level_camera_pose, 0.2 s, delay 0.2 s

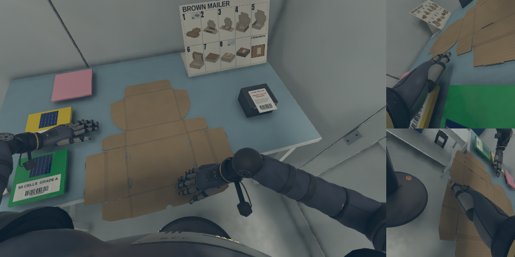R 56 644 157, 14 99 1, -99 14 -1, 28, tips 56 104 74, 26 141 100, 4 153 102, -18 145 97, -39 119 90. L -458 688 346, 15 98 13, -71 20 -68, 29, tips 56 -104 74, 27 -143 97, 4 -153 102, -17 -145 98, -39 -121 88. Base. Head 7 58. Camera 1475, 0 85 52, 100 0 0
R514661289514599501401514499028t500500500i500500500m500500500r500500500l500500500 L386672337515598513429520432029t500500500i500500500m500500500r500500500l500500500 B500500500 E500500

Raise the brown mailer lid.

R509669285514599501401514492028t501499500i500503496r500500501l499504495 L387674341518598513423522440029l499498497
